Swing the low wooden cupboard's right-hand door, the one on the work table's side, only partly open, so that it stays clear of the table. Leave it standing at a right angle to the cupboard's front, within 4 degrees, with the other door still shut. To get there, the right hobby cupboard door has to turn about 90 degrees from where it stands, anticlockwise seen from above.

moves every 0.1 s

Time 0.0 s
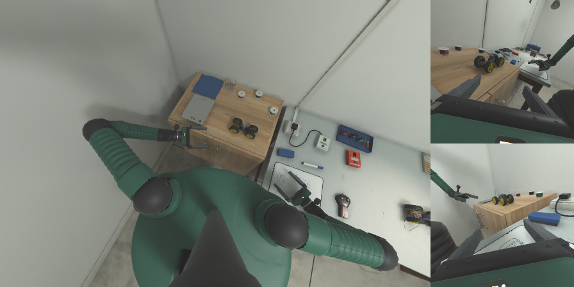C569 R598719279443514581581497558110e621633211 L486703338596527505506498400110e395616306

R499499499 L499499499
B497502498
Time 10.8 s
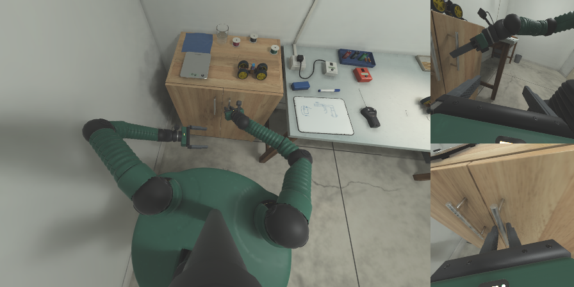C569 R520707395477560576596500529016e590650288 L487703337596527505506498400110e395616305

R501499499500500500500
hold
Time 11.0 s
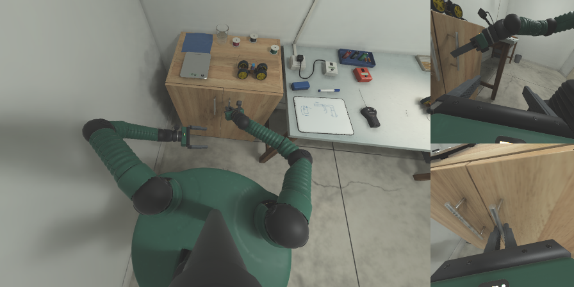C569 R520707395477560576596500529012e589650288 L486703337596527505506498400110e395616305

R499498498
R499498493500498500500
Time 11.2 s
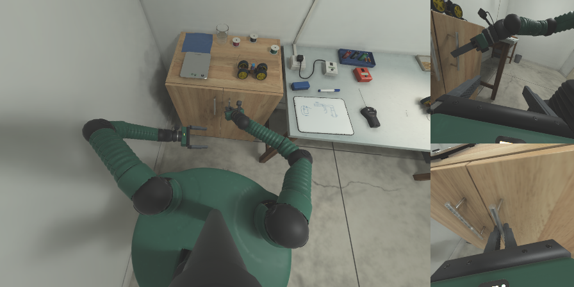C569 R520707394477560576596500529012e590650287 L486703337596527505506498400110e395616305

R499498487500497500500
R499498477501496500500
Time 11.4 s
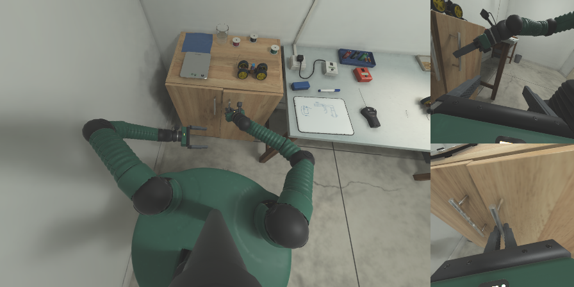C569 R520707391475560576595500532012e591650286 L486703337596527505506498400110e395616305

R501498467501495500500
R504498457501493500500
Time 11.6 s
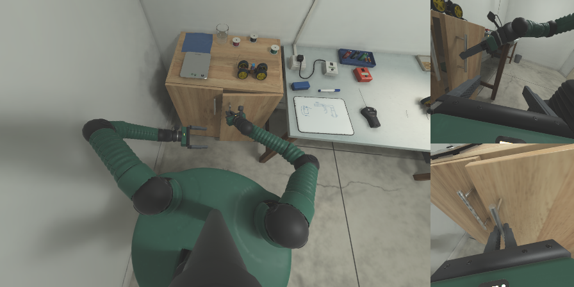C569 R521707383471560575593500536012e596651282 L486703337596527505506498400110e395616305

R507498451501491500500
R511498449501491500500
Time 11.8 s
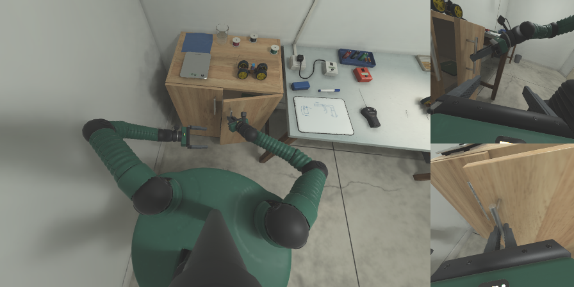C569 R522707376467559574591500540012e602651275 L486703337596527505506498400110e395616305

R515498449501491500500
R518498451501491500500
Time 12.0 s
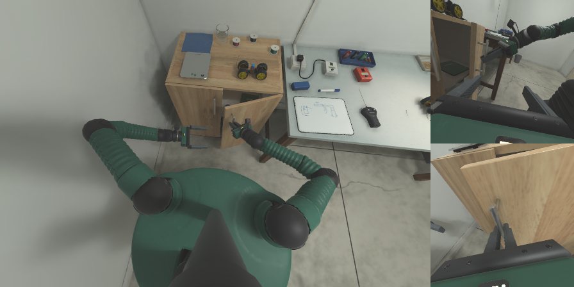C569 R526707362461558571588500548012e609649267 L486703337596527505506498400110e395616305

R521498452500491500500
R525498454500491500500
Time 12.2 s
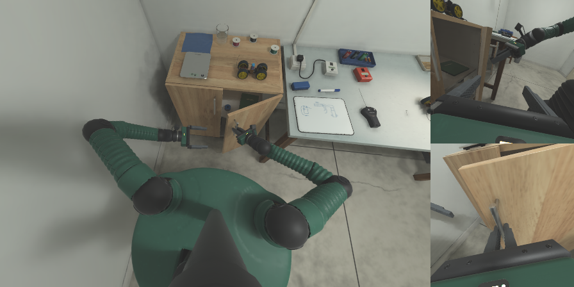C569 R531707353456558568584500554011e615644259 L486703337596527505506498400110e395616305

R528498455501491500500
R531498458501492500500
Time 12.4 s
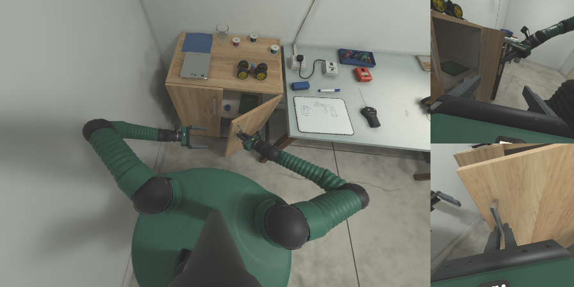C569 R535707346452557566581500559012e620638250 L486703337596527505506498400110e395617305

R534498460500492500500
R537498463500491500500
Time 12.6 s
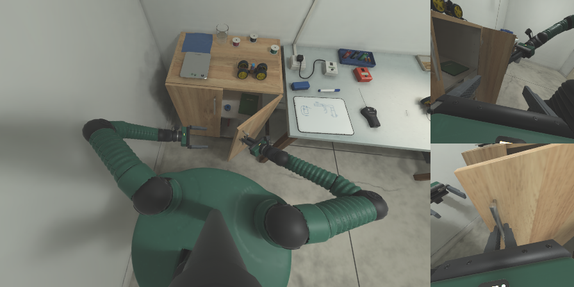C569 R544707336446557562576500566012e624629244 L486703337596527505506498400110e394617305

R539498465500491500500
R541498468500492500500
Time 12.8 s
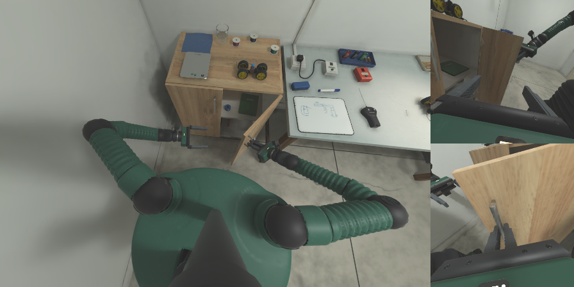C569 R553707329441556558571500571012e625620239 L486703337596527505506498400110e394617305

R543498471500492500500
R545498475500492500500
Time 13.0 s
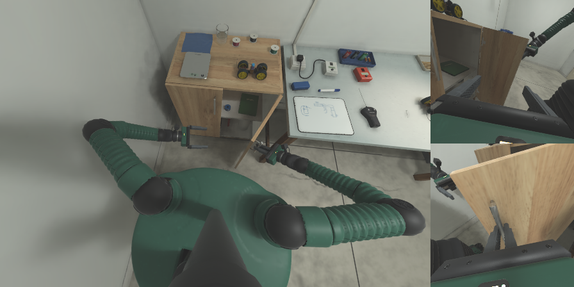C569 R562707323438556555566500575012e626613237 L486703337596527505506498400110e394617305

R546499478500491500500
R547499481500491500500
